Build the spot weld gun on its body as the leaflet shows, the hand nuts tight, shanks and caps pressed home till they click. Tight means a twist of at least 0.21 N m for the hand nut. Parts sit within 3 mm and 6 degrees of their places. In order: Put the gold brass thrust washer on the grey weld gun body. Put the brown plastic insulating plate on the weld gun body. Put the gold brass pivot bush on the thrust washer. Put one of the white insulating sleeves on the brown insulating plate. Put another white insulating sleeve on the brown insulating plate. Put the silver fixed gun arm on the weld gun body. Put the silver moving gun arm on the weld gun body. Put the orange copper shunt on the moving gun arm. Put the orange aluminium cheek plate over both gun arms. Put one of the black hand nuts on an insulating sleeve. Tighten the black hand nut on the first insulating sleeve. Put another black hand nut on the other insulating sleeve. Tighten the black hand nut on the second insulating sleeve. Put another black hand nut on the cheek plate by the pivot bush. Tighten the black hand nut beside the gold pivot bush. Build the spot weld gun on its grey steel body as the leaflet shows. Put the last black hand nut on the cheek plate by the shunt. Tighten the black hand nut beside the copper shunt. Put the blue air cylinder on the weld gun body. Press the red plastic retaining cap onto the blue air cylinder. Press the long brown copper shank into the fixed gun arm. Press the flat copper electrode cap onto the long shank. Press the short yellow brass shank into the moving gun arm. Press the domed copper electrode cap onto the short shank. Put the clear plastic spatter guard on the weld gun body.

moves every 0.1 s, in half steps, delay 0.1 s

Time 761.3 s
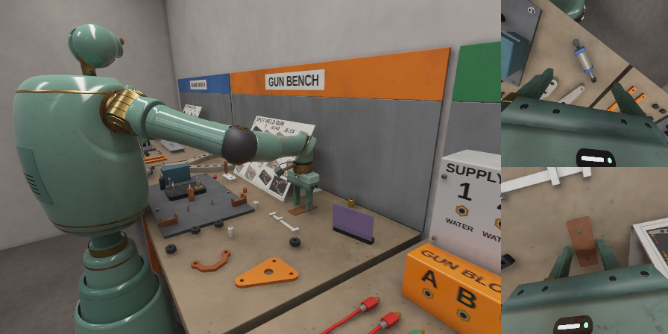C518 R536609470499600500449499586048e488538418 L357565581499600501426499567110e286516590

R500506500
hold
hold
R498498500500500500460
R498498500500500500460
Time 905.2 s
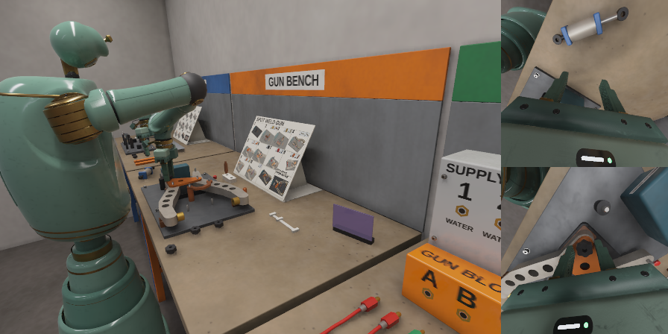C518 R410592516499600500509500600039e453505467 L375580579512599494557498582059e299516597

R501450494e504470485
R519444471
R539452445
R554466427
R562482417
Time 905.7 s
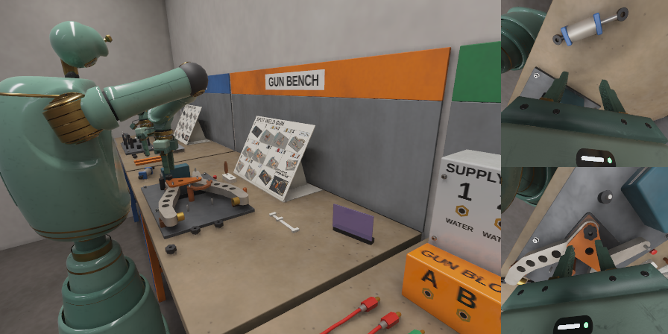C518 R416580508500600501509499600039e459496454 L375580579512599494557498582059e299516597

R562494413
R562498413e531504393
R560500412e526510387
R557500410e516512385
R555502407
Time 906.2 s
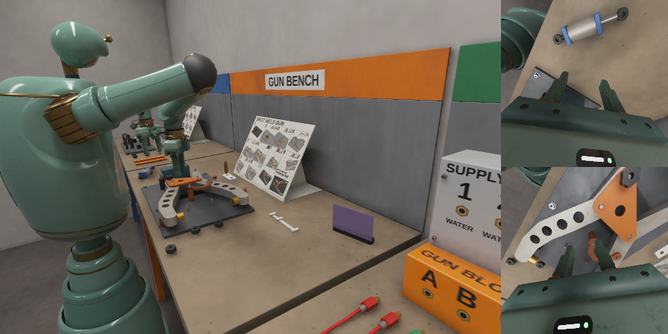C518 R431578488499600501509499600039e466496431 L375580579512599494557498582059e299516597

R551504405
R550504403
R548502402
R542502401
R536502398
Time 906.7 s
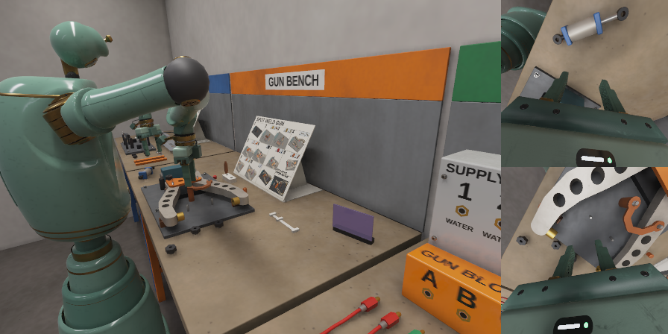C518 R446579460499600501509499600039e462502390 L375580579512599494557498582059e299516597

R535504394
R533504394
R529504393
R525502393
R523502394
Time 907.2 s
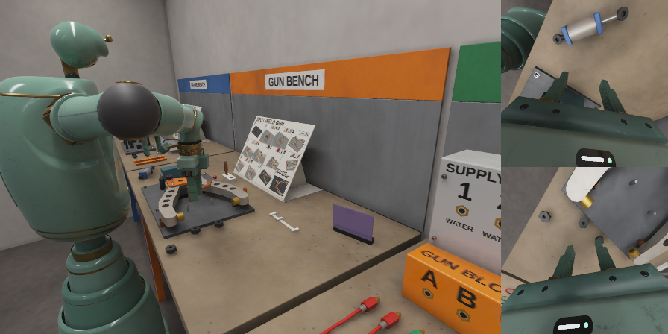C518 R455580432499600501509499600039e440515359 L375580579512599494557498582059e299516597

R523502394
R523504394
R520502398
R515502415
R512500437
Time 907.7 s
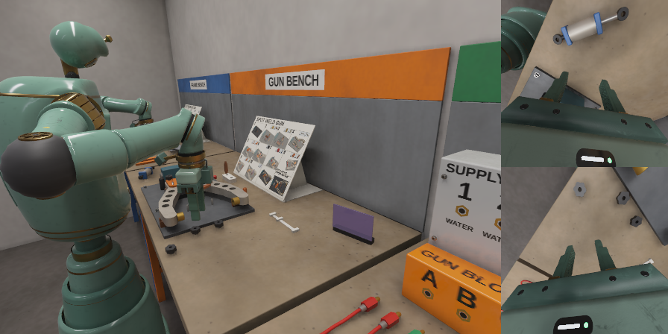C518 R461580406499600501509499600039e416528347 L375580579512599494557498582059e299516597

R506500464
hold
R500500498
hold
hold
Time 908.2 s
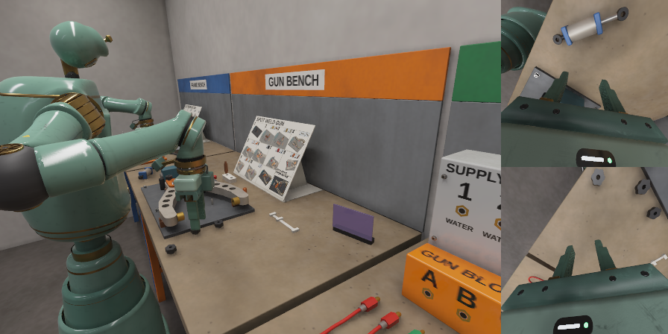C518 R463580400499600500509500600039e413528346 L375580579512599494557498582059e299516597

hold
B500498500
B499493500
B497486500
B495478500
B494472500
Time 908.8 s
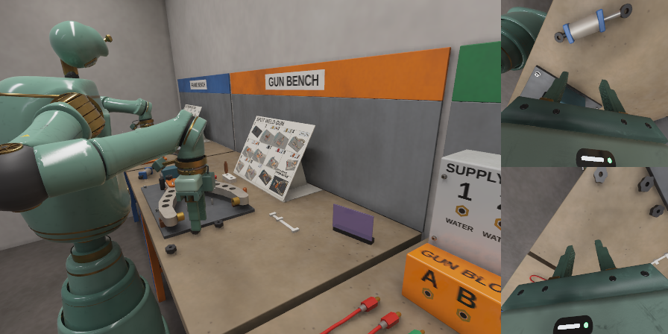C518 R464580397500600500509500600039e415528343 L376580577512599494557498582059e300516594

B493466500
B492460500
B491456501
B490454500
B490453500
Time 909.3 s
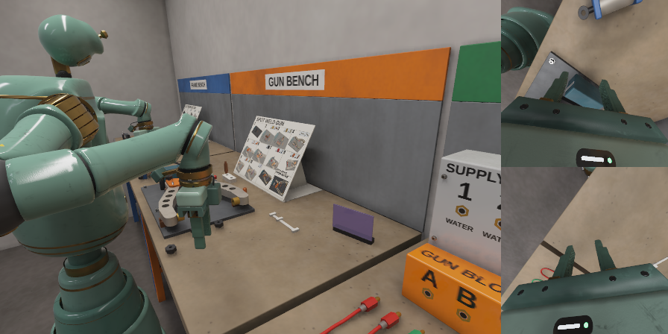C518 R470580376499600500509500600039e422528320 L382580555512599494556498583059e307516570

B490453500
B490454500
B491456500
B492460500
B493465500
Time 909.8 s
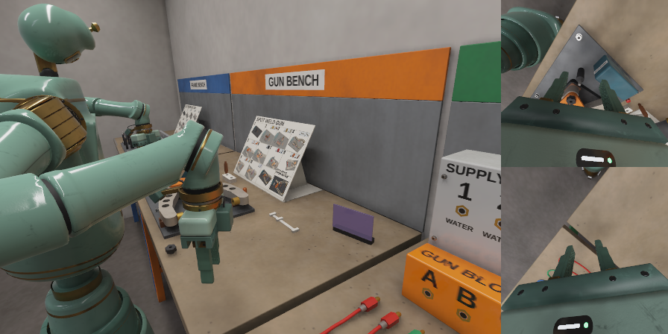C518 R477580351499600500509500600039e429528296 L390579531512599494557498582059e314516547

B494472500
B495478500
B497485500
hold
hold
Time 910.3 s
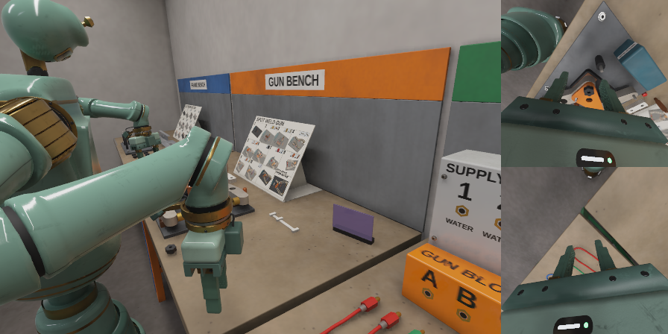C518 R481580340499600500509500600039e432528287 L393579519512599494557498582059e317516537

hold
hold
hold
hold
hold
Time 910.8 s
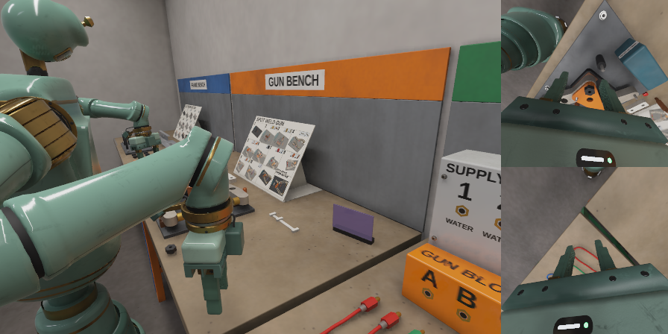C518 R481580340499600500509500600039e432528287 L393579519512599494557498582059e317516537

L513490482500506500493
L527480460502514500500
L542486440504534499500
L550498429507554497500
L551504431509566497500
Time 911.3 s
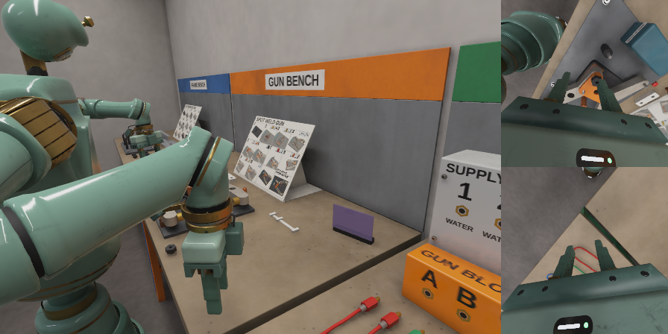C518 R481580340499600500509500600039e432528287 L400577510511599494570496571052e330523542

L548504439509572497500
L544506442509572497500
L539508443509572497500
L540510441506572499500
L538510439506572499500
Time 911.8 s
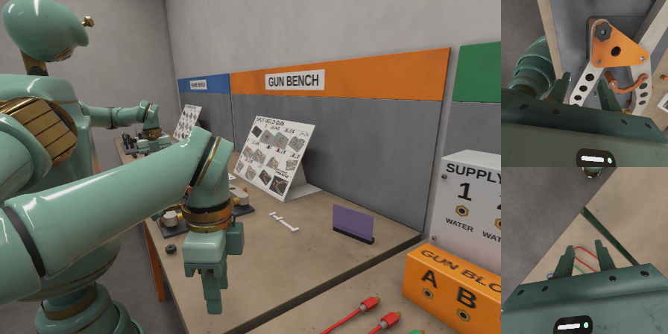C518 R481580340500600500509500600039e432528287 L413579494510599495599491511052e357533543

L536510439506572499500
L534508439507570497500
L532508436507570497500
L531510434504572499500
L529510434504572501500
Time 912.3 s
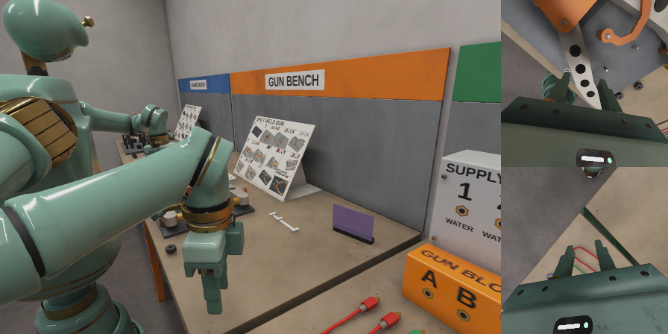C518 R481580340500600500509500600039e432528287 L423582477507600496584492447052e380540536

L527510433504572499500
L522512435504572499500
L518512434504572499500e559530447
L517510432504572499500e556530442
L517508430504570499500e552526439
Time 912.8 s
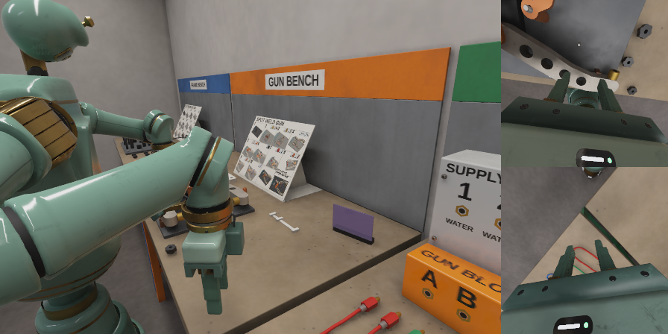C518 R481580340499600500509500600039e432528287 L429585460504600496538495407052e395545525

L513506429502570500500e548524437
L511506429502572500500e544524436
L511506429502572500500e539524431
L511508427502572500500e534526426
L509512427502572500500e532520428
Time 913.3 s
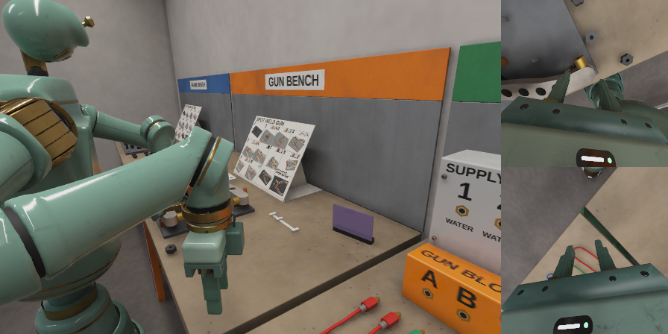C518 R481580340499600500509500600039e432528287 L433587441501600498471498404052e409552508

L509516427502570500500e527516429
L512522421500562500500e526514425
L511528417500552502500e518516422
L508536438500532500500e501528439
L503540466498512498500
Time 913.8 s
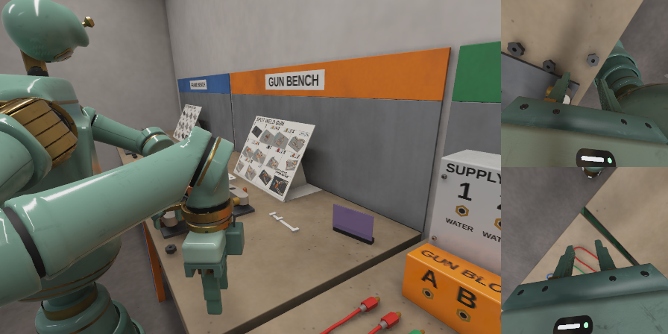C518 R481580340499600500509500600039e432528287 L436593418498600500420498440052e416557484

L500542490498502500500
L500536500
L500522500
L498506500
hold
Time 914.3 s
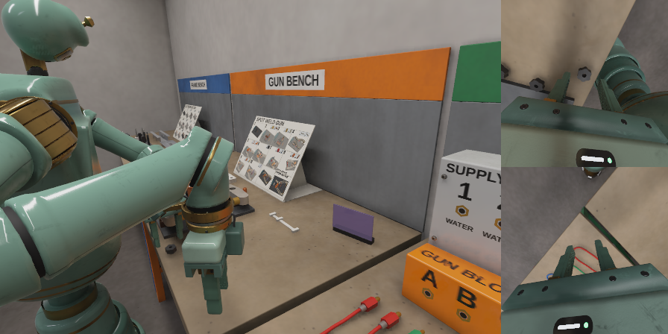C518 R481580340499600500509500600039e432528287 L436602416498600499418498442052e412564482

hold
hold
L500514500500498498500
L502526500
L500530502
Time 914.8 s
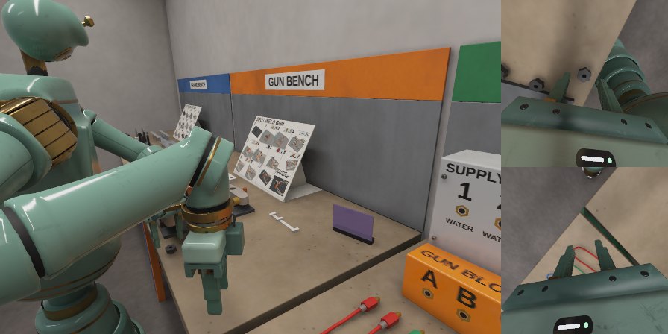C518 R481580340499600500509500600039e432528287 L436603416499600499419499442052e412565482

L498528502
L498520500
L500512498
L500506500e490512496
hold
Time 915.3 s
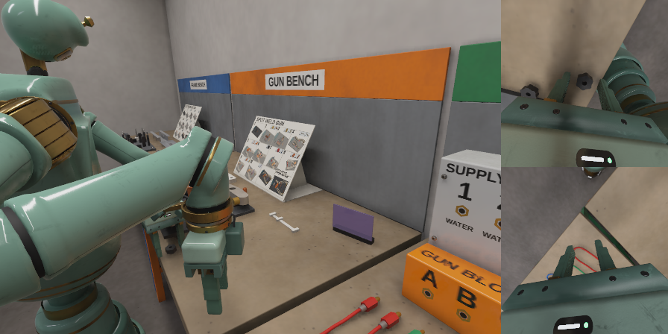C518 R481580340499600500509500600039e432528287 L437609416499600500419499442052e408570481

hold
hold
L500498500500500500460
L500498500500500500460
L500500500500500500465
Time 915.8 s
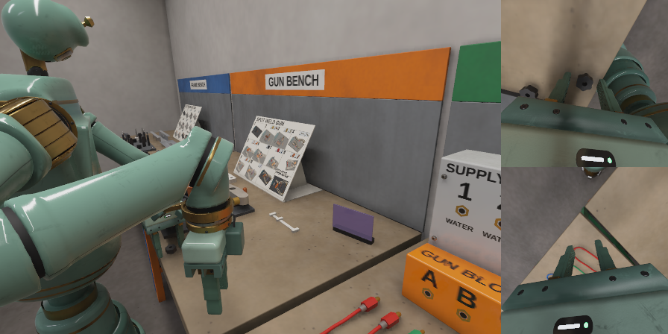C518 R481580340499600500509500600039e432528287 L437609416499600499419499442027e407570481

hold
hold
hold
L498474502
L496446510
L493426531500498500500
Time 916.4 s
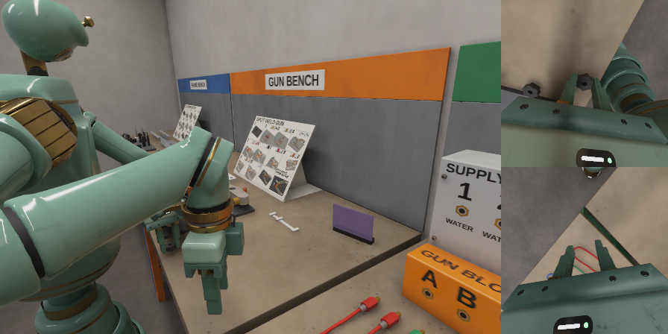C518 R481580340499600500509500600039e432528287 L436604417500600499419499442027e411566483

L489422557500494500500
L483434580500494502500
L480450592500492502500e488456589
L478462600502492502500e469468592
L476470603502492502500
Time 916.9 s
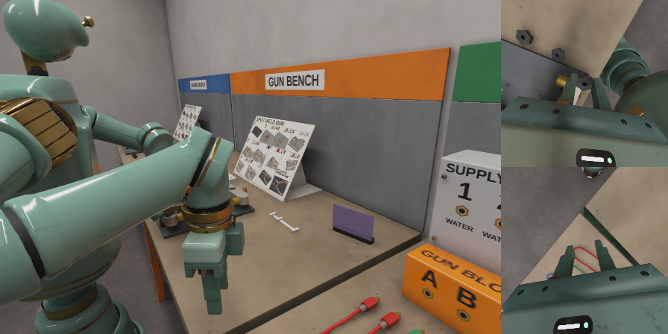C518 R481580340499600500509500600039e432528287 L432588437500600498423499437027e410553504

L475476605502492502500
L475482605502492502500
L478482604502492502500e427484580
L477480606502492500500e420486572
L475482605502492500500
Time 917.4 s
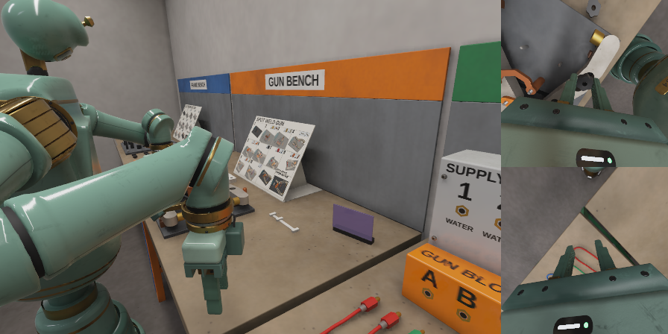C518 R481580340499600500509500600039e432528287 L426582465500600499427499431027e392548526

L475484605502492502500
L477488608500492502500
L475492607500494500500
L475498605502494500500
L481504598e416500517
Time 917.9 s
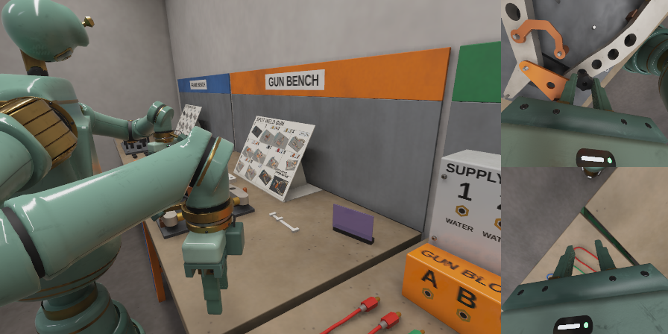C518 R481580340499600500509500600039e432528287 L419580493500600498432499427027e366544539

L487518569
L490532537502498500500
L496536515
L497532504
L498520500500500500500
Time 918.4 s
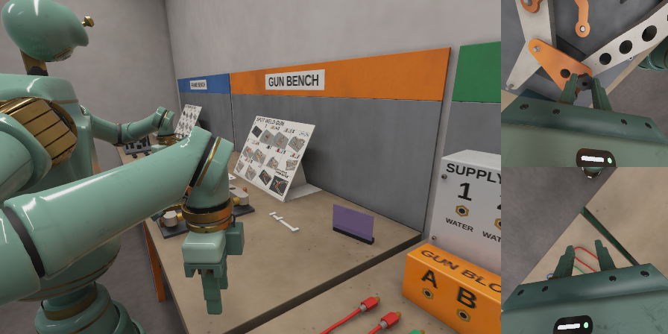C518 R481580340499600500509500600039e432528287 L417587503499600499433499426027e356549538

hold
hold
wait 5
L496500499
hold
L496502499
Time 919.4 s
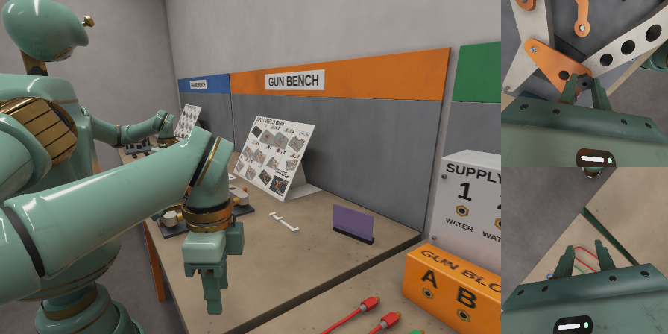C518 R481580340499600500509500600039e432528287 L417588503499600499433499426027e355550538

L498506500
L500508500
L500508500
L498508500
L498508500
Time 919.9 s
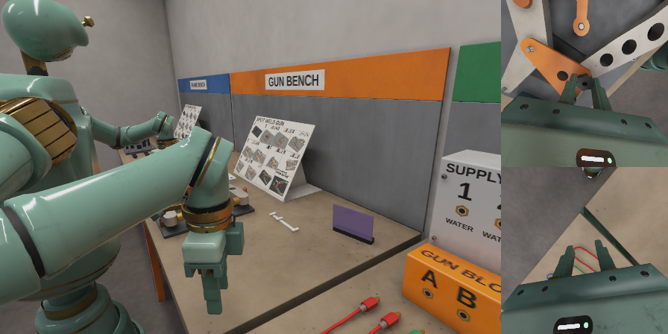C518 R481580340499600500509500600039e432528287 L416590503499600499433499426027e354551537

L498508498
L498498500
L498498498
hold
hold
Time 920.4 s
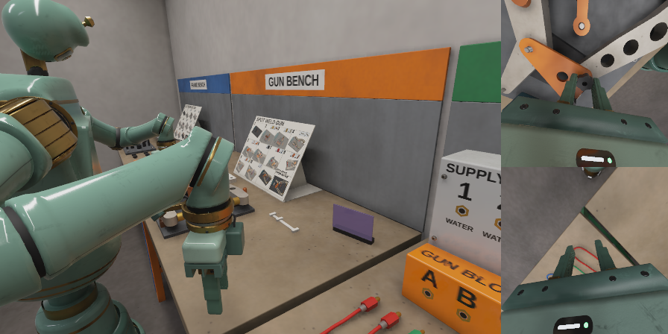C518 R481580340499600500509500600039e432528287 L416591503499600499433499426027e354551537

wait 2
L498498498500536500500
L498498498500574500500
L498498498500590500500
L498498498500578500514e502524486
L498498498500514502513
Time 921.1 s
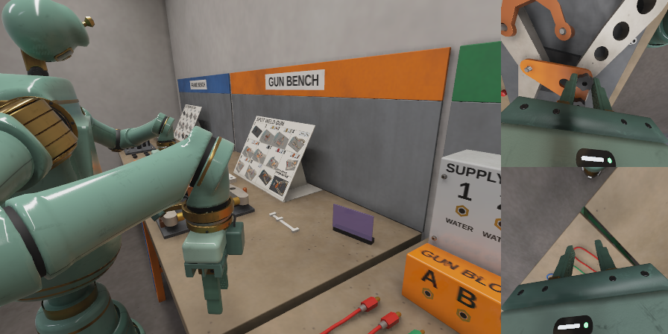C518 R481580340499600500509500600039e432528287 L416591503499600500406499467028e354555535

L498500498500444500500
L500500500500410500500
L500500500500404500500e501484508
L500498500500404500500
L498500498500410500500
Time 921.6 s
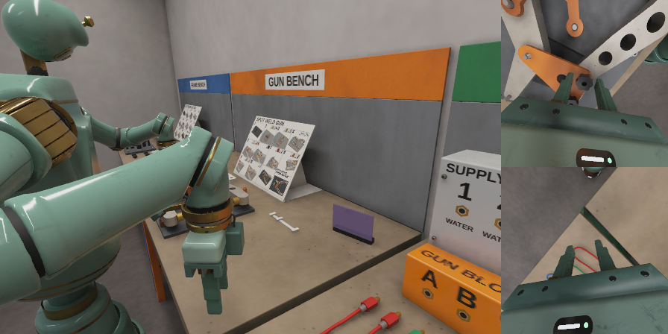C518 R481580340499600500509500600039e432528287 L416591503499600499438499421040e355551537

L498498500500444500500
L500498502500480500500
L500500500
hold
L500500500500506498460
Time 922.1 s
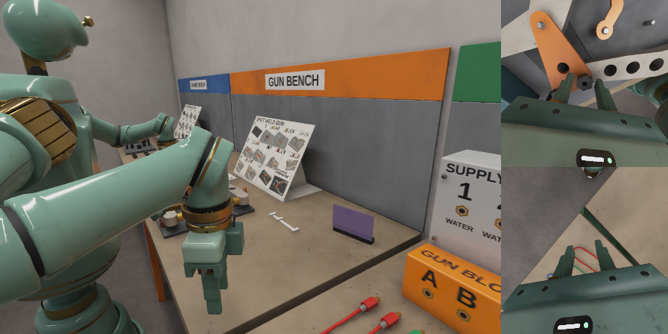C518 R481580340499600500509500600039e432528287 L417591503499600499469499405040e355549538

L500498500500538498500
L498498498500572500500
L498498498500588500500e502522490
L498498498500590500500
L498498498500592502500
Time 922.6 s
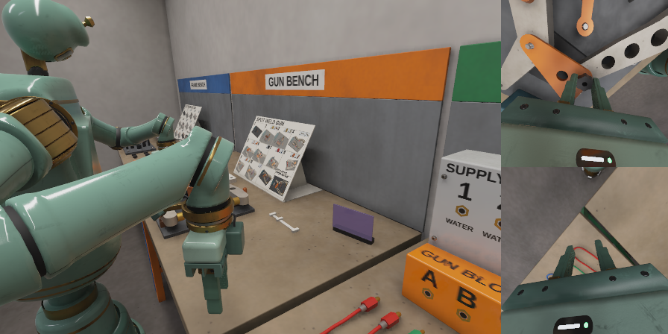C518 R481580340499600500509500600039e432528287 L417591503499600499432499427026e354552537

L498500498500580500514
L498498498500514500513
L500498498500442502500e503488505
L500498500500408502500
L500500500500402500500
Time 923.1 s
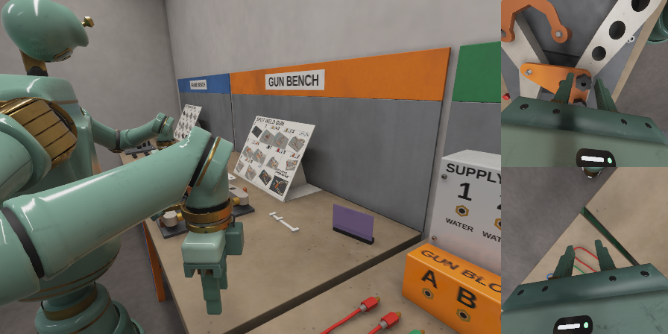C518 R481580340499600500509500600039e432528287 L416591502499600499414499449039e355553536

L500500500500402500500
L498498500500402500500
L500498500500402500500e499488506
L500500500500402498500
L498500500500402500500
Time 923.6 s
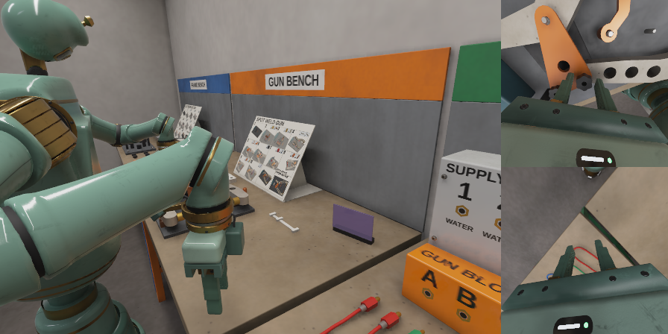C518 R481580340499600500509500600039e432528287 L417591503500600499497498400039e355548539

L498498500500410500500
L500498500500444500500
L500500500500480500500
hold
hold
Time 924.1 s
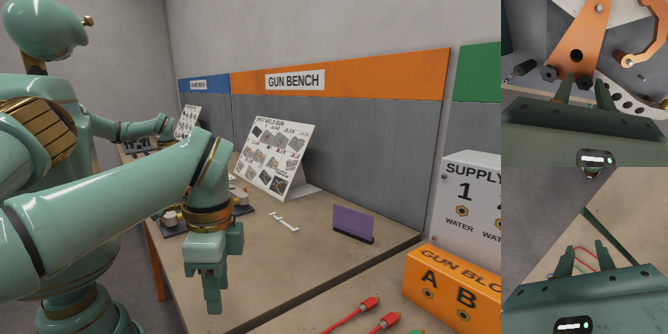C518 R481580340499600500509500600039e432528287 L417591503500600499548499412039e355545540

L498498500500542500460
L498498500500584500500
L500500500500600500500e499522492
L500500500500602500500
L500498500500602500500
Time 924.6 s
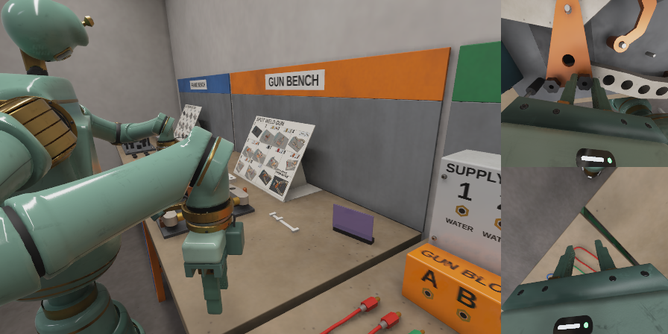C518 R481580340499600500509500600039e432528287 L417591503500600499491499400026e355549538

L500498498500602500500
L500498498500600500500
L500498498500600500500e500524488
L500498498500602500500
L498498498500588500515
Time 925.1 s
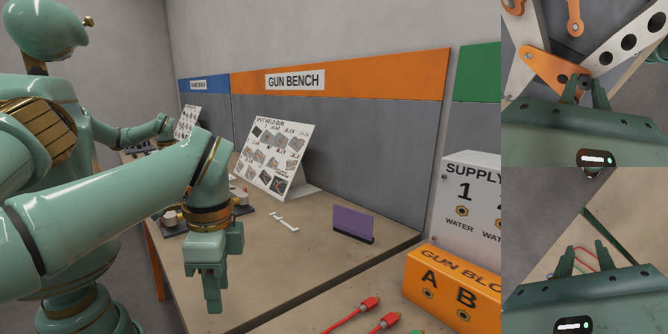C518 R481580340499600500509500600039e432528287 L416591503499600500414499449026e355554536

L498498498500512500513
L498498498500430500500
L500500500500390500500e500480512
L500500502498382500500
L498500500498382500500
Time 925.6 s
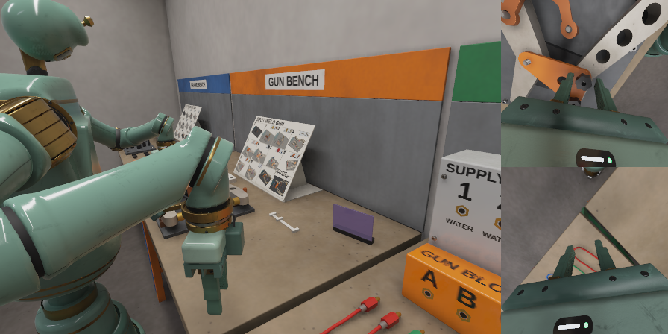C518 R481580340499600500509500600039e432528287 L416591503499600500426499433039e355552537

L500498500500384500500
L500500500500384500500e503484507
L500500500500384500500
L498498500500384500500
L500498500500384500500
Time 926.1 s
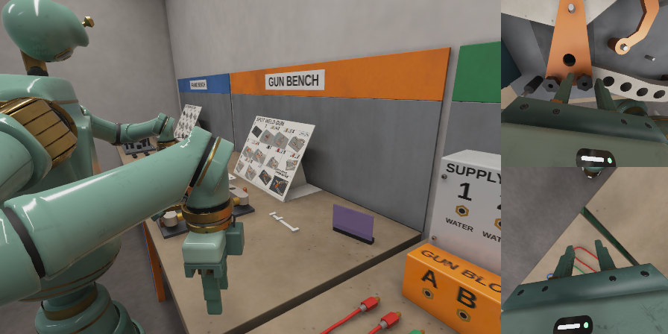C518 R481580340499600500509500600039e432528287 L417591503500600499536499407039e355545540

L500500500500384500500
L500500500500384500500
L500498500500384500500
L498498500500384500500e502490502
L498500500500384500500
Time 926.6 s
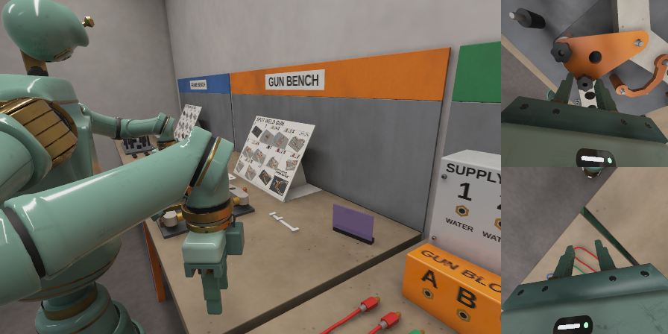C518 R481580340499600500509500600039e432528287 L417591503501600500597499477039e355541541

L498500500500392500500
L500500500500432500500
L500498498500474500500
hold
hold
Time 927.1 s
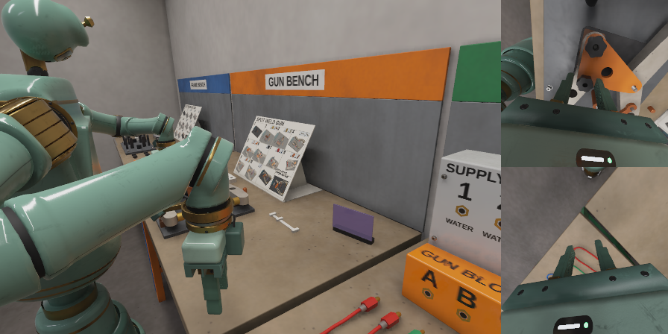C518 R481580340499600500509500600039e432528287 L417591503501600501587498549039e356539542

L500500500500552500460
L500500500500600500500
L500500500500618500500
L498500500500620500500
L498500500500620500500e495522493
